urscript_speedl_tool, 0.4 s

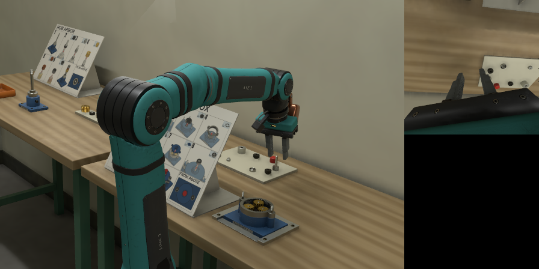R 251 577 1504, 16 97 18, -87 5 50, 36. Base. Camera 696, 2 33 94, 100 -5 0

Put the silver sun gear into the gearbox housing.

speedl(in_tool([-0.197, 0.080, 0.064, -0.06, 0.07, 0.07]), a=5)
rq_move(173)
set_base([0.000, 0.000, 0.000])
